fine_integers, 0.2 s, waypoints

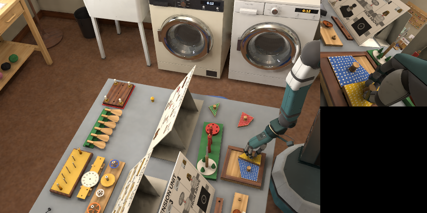R 408 -378 859, 15 -8 -98, 57 -80 15, 8, tips 14 35 124, 24 57 125, 6 59 126. Base. Camera 1280 -290 2218, -55 -35 -76, -43 90 -10
40830,-37832,85935,28664,9272,1853,750,1441,3518,12389,2362,5678,12499,593,5858,12554,0,0,0

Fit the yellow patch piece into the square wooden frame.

40715,-37711,85794,28706,9284,1826,0,1423,3847,12296,2371,5592,12481,590,5598,12459,0,0,0
